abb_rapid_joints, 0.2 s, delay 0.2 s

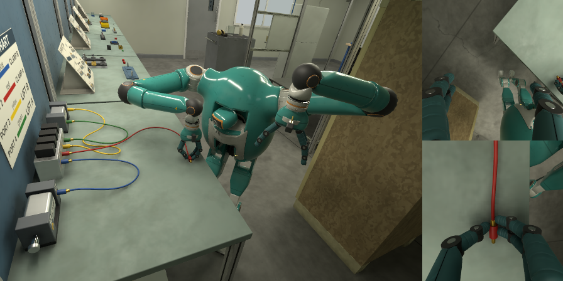R joints 88 52 -66 134 84 -94 -35, 318 -93 16, 0 0 -100, -71 71 0, 9, tips 0 -13 145, 12 12 146, -12 14 146. L joints 126 88 -80 113 -62 100 -35, 398 269 244, 0 0 -100, 0 -100 0, 126, tips 0 75 145, 12 -74 147, -12 -74 147. Torso joints 446. Base. Camera 1051 288 629, -79 -31 -53, -43 89 12
T_ROB_R: MoveAbsJ [87.7,51.8,-66.2,134.2,84.5,-93.7,-34.7], vmax, fine, tool0;
T_ROB_R: g_MoveTo 8.7;
T_ROB_R: Set_thumb [0.0,-12.7,144.8];
T_ROB_R: Set_index [11.5,11.9,146.2];
T_ROB_R: Set_middle [-11.5,14.3,146.1];
T_ROB_L: MoveAbsJ [126.0,87.9,-80.0,112.9,-61.5,100.0,-35.4], vmax, fine, tool0;
T_ROB_L: g_MoveTo 126.1;
T_ROB_L: Set_thumb [0.0,75.1,145.4];
T_ROB_L: Set_index [11.5,-74.1,146.5];
T_ROB_L: Set_middle [-11.5,-74.1,146.5];
Set_torso [445.5];
Set_base [0.0,0.0,0.0];

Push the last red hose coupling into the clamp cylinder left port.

T_ROB_R: MoveAbsJ [88.8,52.1,-65.2,134.0,86.3,-94.2,-34.7], vmax, fine, tool0;
T_ROB_R: g_MoveTo 0.0;
T_ROB_R: Set_thumb [0.0,8.8,133.8];
T_ROB_R: Set_index [11.5,-4.8,138.6];
T_ROB_R: Set_middle [-11.5,-2.9,138.7];
Set_base [0.0,-0.1,0.0];
